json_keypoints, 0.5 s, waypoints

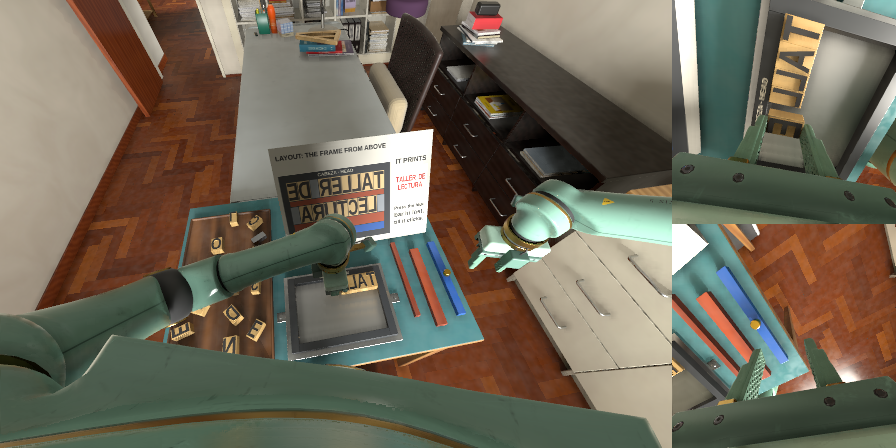R 404 -300 130, 0 0 -100, 0 -100 0, 50. L 341 47 64, 0 0 -100, -95 -30 0, 41. Base. Camera 114 9 654, 56 8 -83, 13 -99 0
{"right": {"points": [404.2, -299.6, 249.8, 404.2, -264.8, 129.8, 404.1, -334.4, 129.8]}, "left": {"points": [341.2, 47.8, 183.6, 311.7, 38.2, 63.7, 370.0, 56.5, 63.5]}, "base": [0.0, 0.0, 0.000]}

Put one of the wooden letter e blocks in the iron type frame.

{"right": {"points": [404.2, -299.5, 249.8, 404.2, -264.7, 129.8, 404.2, -334.3, 129.8]}, "left": {"points": [342.0, 47.1, 163.1, 317.3, 38.9, 43.2, 366.0, 54.3, 43.1]}, "base": [0.1, 0.1, 0.000]}
